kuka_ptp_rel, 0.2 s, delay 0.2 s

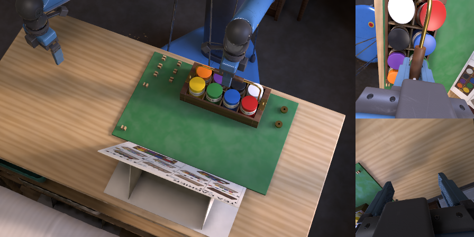R joints 9 31 79 0 -109 2, 602 -302 233, 0 0 -100, -20 -98 0, 94. L joints 2 -14 120 0 -97 94, 375 226 147, 15 1 -99, 98 10 15, 23. Torso joints 815. Base. Camera 1191 489 1614, -38 -21 -90, -48 88 0

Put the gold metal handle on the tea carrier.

L: PTP_REL {A1 -0.06, A2 -0.02, A3 0.04, A4 -0.03, A5 -0.01, A6 0.06}
L: GRIP(33.1)
